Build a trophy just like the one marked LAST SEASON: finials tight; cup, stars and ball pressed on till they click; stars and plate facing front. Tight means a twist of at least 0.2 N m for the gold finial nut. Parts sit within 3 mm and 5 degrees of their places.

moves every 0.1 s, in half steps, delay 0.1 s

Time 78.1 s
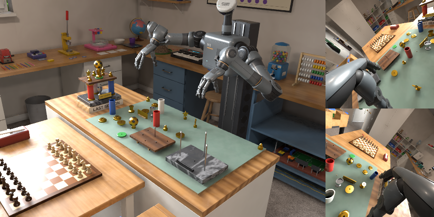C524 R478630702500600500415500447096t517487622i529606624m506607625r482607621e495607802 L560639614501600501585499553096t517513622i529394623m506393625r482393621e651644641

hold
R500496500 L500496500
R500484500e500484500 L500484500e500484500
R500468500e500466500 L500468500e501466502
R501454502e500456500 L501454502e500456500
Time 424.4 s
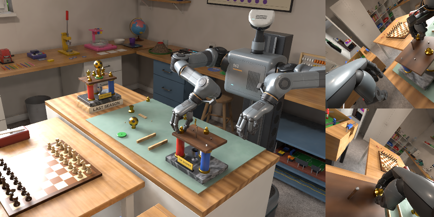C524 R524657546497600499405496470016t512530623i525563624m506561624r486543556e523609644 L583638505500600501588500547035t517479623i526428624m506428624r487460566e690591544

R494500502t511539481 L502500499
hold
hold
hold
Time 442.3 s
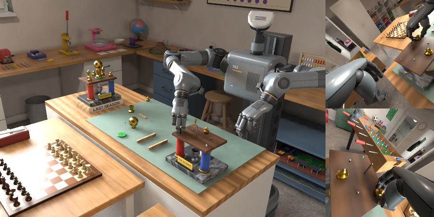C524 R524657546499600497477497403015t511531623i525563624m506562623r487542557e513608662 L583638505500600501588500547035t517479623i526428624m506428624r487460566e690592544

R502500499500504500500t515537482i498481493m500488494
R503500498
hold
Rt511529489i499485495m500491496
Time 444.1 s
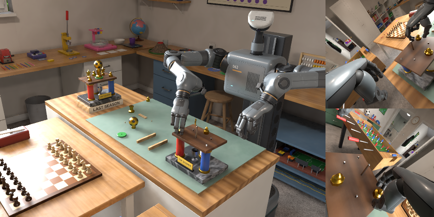C524 R523657546499600497471497404035t517521623i526572625m506572624r487540566e514608662 L583638505500600501588500547035t517479623i526428624m506428624r487460566e690592544

R501470504500498500500 L514522488
R499452513500496500500 L523536480
R492448532500492500500 L530546473
R486460555500484500500 L535552470
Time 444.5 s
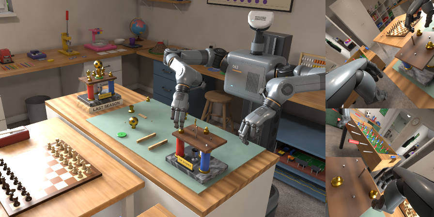C524 R523649548499600497473497404040t517519624i526575625m506575625r487540566e513605663 L586644501500600501588500547035t517479623i526428624m506428624r487460566e691592545

R480478575502478499500 L533550473
R476498590502474499500 L526542478
R473512597502472499500e491494599 L516528485
R473520600502470499500e499492604 L509514492
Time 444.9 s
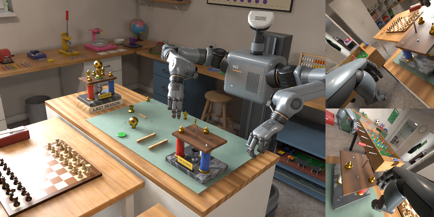C524 R518645565499600497490497401040t517519624i526575625m506575625r487540566e510603679 L593654496500600501588499547035t517479623i526428624m506428624r487460566e694594546

R474522601502470499500 L503506498
R474524601502470499500
R474522601502470499500
R472522603502470499500
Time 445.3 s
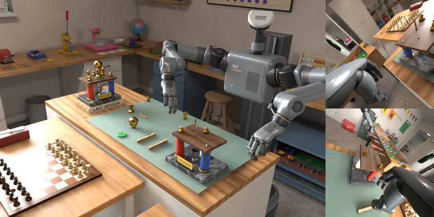C524 R512650587500600497512497401040t517519624i526575625m506575624r487540566e512602701 L594656495500600501588500547035t517479623i526428624m506428624r487460566e694593546

R471522601502470499500
R473522600502470499500
R474522601502470499500
R474522601502470499500
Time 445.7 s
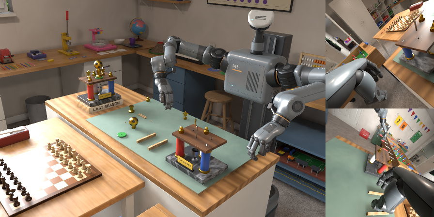C524 R506654610500600497534497406040t517519624i526575625m506575625r487540566e518599718 L594655495500600501588500547035t517479623i526428624m506428624r487460566e694593546

R473522600502470499500
R471522601502470499500
R472524603502470499500
R472522603502472499500
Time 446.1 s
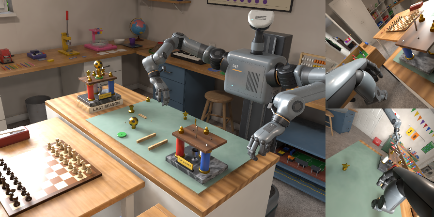C524 R500659632501600497554497416040t517519624i526575625m506575624r487540566e525595728 L594655495500600501588500547035t517479623i526428624m506428624r487460566e694593546

R471522601503472498500
R473522600503470498500
R474522601502470499500
R472524603502470499500
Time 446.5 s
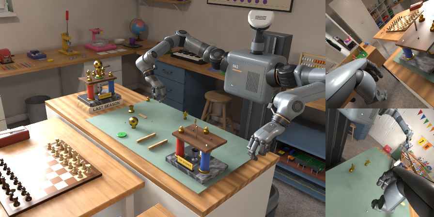C524 R494665657502600497573497432040t517519624i526575625m506575624r487540566e531592733 L594655495500600501588500547035t517479623i526428624m506428624r487460566e694593546

R472524603502470499500
R472522603502470499500
R472522603502470499500
R472524603503470501500
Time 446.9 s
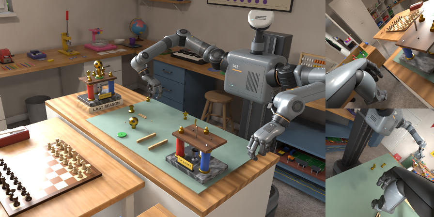C524 R489669676503600497585496448040t517519624i526575625m506575624r487540566e532592734 L594655495500600501588500547035t517479623i526428624m506428624r487460566e694593546

R472524603503470501500
R474524601502472499500
R474522601502472499500
R472522603503470501500
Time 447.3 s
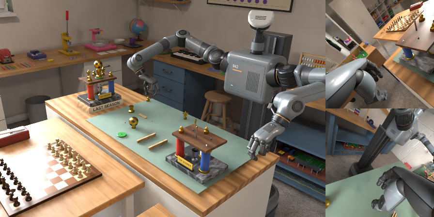C524 R483674698503600498595496468040t517519624i526575625m506575624r487540566e531593735 L594655495500600501588500547035t517479623i526428624m506428624r487460566e694593546

R474524599503470501500
R476526590503474501500
R480528575503478501500
R486528555503484501500
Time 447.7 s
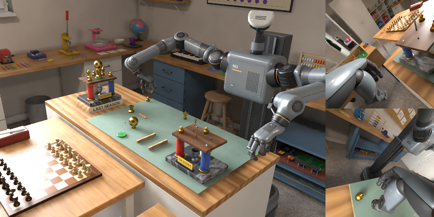C524 R477680720503600499599497490040t517519624i526575625m506575624r487540566e529597734 L594655495500600501588500547035t517479623i526428624m506428624r487460566e694593546

R492522534503490501500
R497512517
R499506506500498500500
hold
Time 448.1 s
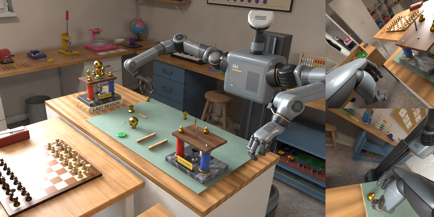C524 R476683725503600500600497494040t517519624i526575625m506575624r487540566e528599733 L594655495500600501588500547035t517479623i526428624m506428624r487460566e694593546

hold
hold
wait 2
R504508499t500505500i500495500m500495500
R507520500500498500500
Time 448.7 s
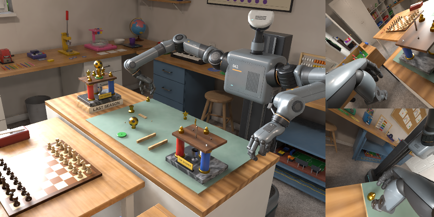C524 R476683725503600500600497494040t517519624i526575625m506575624r487540566e528599733 L594655495500600501588500547035t517479623i526428624m506428624r487460566e694593546

R507534500500496500500t500503500i500499500m500499500e496502493
R507542500500496500500t501511498i500495499m500496499r500500499e493508493
R503540498t500503500i500498500m500498500r500500501
R503536501500498500500t500508498i500495499m500495499r500500498
